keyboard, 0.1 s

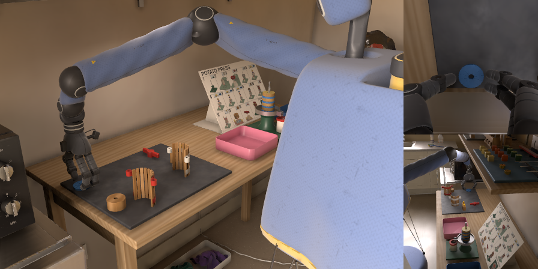R -398 613 1119, 0 100 0, 71 0 -70, 60, tips 0 -42 167, 15 40 169, -15 41 169. Base. Camera 645, 0 37 93, 100 0 0

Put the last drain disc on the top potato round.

> f3
